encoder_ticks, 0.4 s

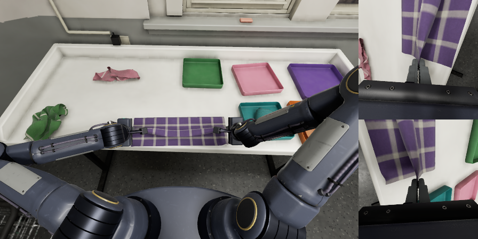R joints 18 36 11 133 -150 32 39, 443 -229 70, 57 0 -82, 82 1 57, 2. L joints 64 72 70 135 -132 72 -12, 437 220 70, 57 0 -82, -82 -1 -57, 3. Torso joints 595. Base. Head 0 56. Camera 44 0 746, 56 0 -83, 0 -100 0
2258,2456,2171,3565,342,2409,2496,2,2779,2864,2849,3580,543,2867,1916,3,595,0,0,2048,2049,2686

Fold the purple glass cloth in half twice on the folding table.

2332,2514,2205,3608,217,2521,2561,1,2811,2911,2795,3624,417,2886,1950,1,594,0,0,2048,2048,2686
